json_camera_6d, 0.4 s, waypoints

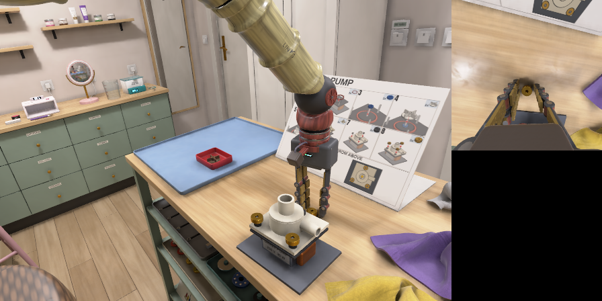R 213 135 711, 11 90 42, 75 20 -63, 35. Camera 466, -11 -90 -42
{"arm": {"position": [0.213, 0.135, 0.711], "rotation": [0.647, -0.390, 0.656, 0.754, 0.200, -0.625], "gripper": 0.035}}

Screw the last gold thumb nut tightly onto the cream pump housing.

{"arm": {"position": [0.213, 0.135, 0.710], "rotation": [0.647, -0.391, 0.655, 0.754, 0.200, -0.625], "gripper": 0.015}}
